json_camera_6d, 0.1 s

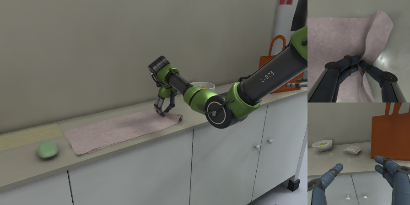R 712 -95 1168, -51 -6 86, 85 -19 49, 72, tips 0 -45 145, 12 44 147, -12 44 147. L 43 48 1072, -19 87 45, 85 -8 53, 0, tips 0 9 143, 12 -5 145, -12 -4 145. Camera 436, -1 -94 -35
{"right": {"position": [0.712, -0.095, 1.168], "rotation": [-0.136, -0.980, -0.144, 0.850, -0.190, 0.491], "gripper": 0.072, "thumb": [0.000, -0.045, 0.145], "index": [0.012, 0.044, 0.147], "middle": [-0.012, 0.044, 0.147]}, "left": {"position": [0.043, 0.048, 1.072], "rotation": [-0.496, -0.480, 0.724, 0.847, -0.082, 0.526], "gripper": 0.000, "thumb": [0.000, 0.009, 0.143], "index": [0.012, -0.005, 0.145], "middle": [-0.012, -0.004, 0.145]}}

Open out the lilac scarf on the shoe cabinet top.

{"right": {"position": [0.713, -0.095, 1.168], "rotation": [-0.136, -0.980, -0.144, 0.850, -0.190, 0.491], "gripper": 0.072, "thumb": [0.000, -0.045, 0.145], "index": [0.012, 0.043, 0.147], "middle": [-0.012, 0.044, 0.147]}, "left": {"position": [0.049, 0.039, 1.074], "rotation": [-0.495, -0.480, 0.724, 0.847, -0.081, 0.525], "gripper": 0.000, "thumb": [0.000, 0.003, 0.141], "index": [0.012, -0.001, 0.143], "middle": [-0.012, 0.000, 0.144]}}
